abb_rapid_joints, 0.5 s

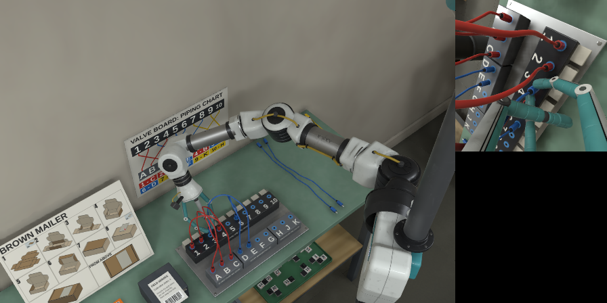R joints 87 27 -115 51 -56 90 -126, 556 -155 89, -45 17 -88, 69 -56 -46, 39, tips 0 54 154, 10 4 199, -11 5 200. Torso joints 403. Base. Camera 153 752 1565, 23 -63 -74, -95 -32 -2
MoveAbsJ [87.4,27.3,-115.3,51.0,-56.3,89.6,-125.6], vmax, fine, tool0;
g_MoveTo 38.5;
Set_thumb [0.0,53.5,154.0];
Set_index [10.4,4.0,199.5];
Set_middle [-11.4,4.7,199.9];
Set_torso [402.7];
Set_base [0.0,0.0,0.0];

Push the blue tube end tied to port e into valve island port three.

MoveAbsJ [87.8,26.8,-116.2,53.1,-58.4,87.6,-122.5], vmax, fine, tool0;
g_MoveTo 23.5;
Set_thumb [0.0,53.6,154.0];
Set_index [2.0,2.3,197.1];
Set_middle [-3.7,4.0,197.8];
Set_base [-0.1,0.0,0.0];
